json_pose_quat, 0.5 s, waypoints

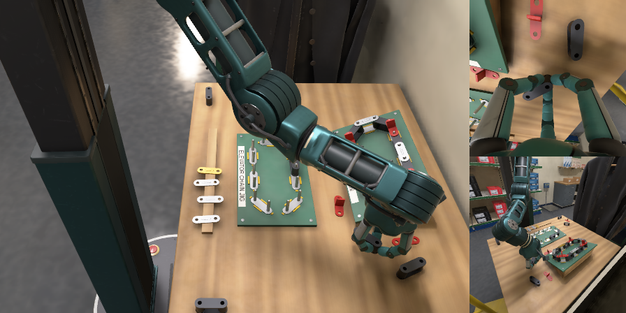R 482 -238 53, 0 0 -100, -31 -95 0, 13, tips 0 -16 151, 13 7 151, -12 7 151. Base. Camera 177 -681 752, 4 71 -70, 100 -5 1
{"arm": {"position": [0.482, -0.238, 0.053], "rotation": [0.002, -0.988, 0.157, 0.000], "gripper": 0.013, "thumb": [0.000, -0.016, 0.151], "index": [0.013, 0.007, 0.151], "middle": [-0.012, 0.007, 0.151]}, "base": [0.000, 0.000, 0.000]}

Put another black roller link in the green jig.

{"arm": {"position": [0.439, -0.188, 0.078], "rotation": [0.008, -0.952, 0.306, 0.007], "gripper": 0.000, "thumb": [0.000, -0.006, 0.147], "index": [0.000, -0.001, 0.144], "middle": [0.001, -0.001, 0.144]}}
